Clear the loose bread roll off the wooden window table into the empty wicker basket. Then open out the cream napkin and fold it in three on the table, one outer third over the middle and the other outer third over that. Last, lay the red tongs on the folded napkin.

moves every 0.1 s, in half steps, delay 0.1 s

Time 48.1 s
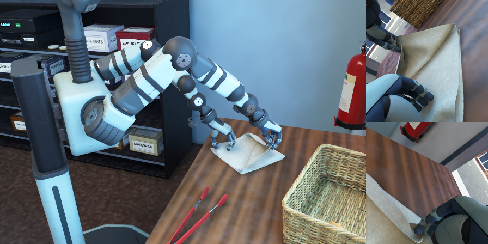C527 R568653503500600500595500530000t511553597i518541603m502549606r489541602e493561471 L529666518502600499404502529037t513485604i517436605m504435605r490435602e462586571

Lt500499500r500504500
Lt500493499i500504499m500502499r500506500
Lt500499500i500501500m500502500r500501500
Lt500495500i500503500r500502500
Lt500502501i500499501m500500501r500501500
Lt500499500i500502500m500503500r500501500
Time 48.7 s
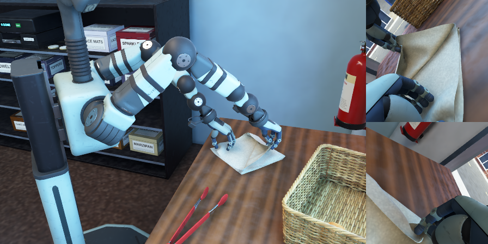C527 R568653503500600500595500530000t511553597i518541603m502549606r489541602e493561471 L529666518502600499404502529031t513481604i517439605m504437605r490440602e462586571

Lt500493499i500504499r500503500
Lt500499500i500501500m500501500r500501500
Lt500498500i500502500m500503500r500501500
Lt500496500i500502500r500503500
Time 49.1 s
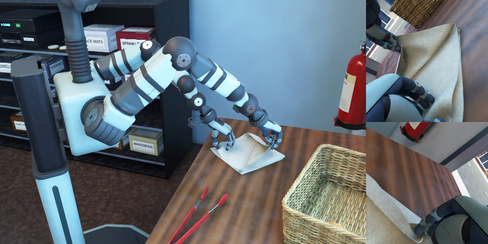C527 R568653503500600500595500530000t511553597i518541603m502549606r489541602e493561471 L529666518502600499404502529026t513479604i517441605m504440605r490442602e462586571

Lt501486496i500508498m500505498r500504500
Lt502477492i500513496m500507497r500504500
Lt503477491i500514496m500508498r500503500
Lt502484493i500510497m500506499r500503500
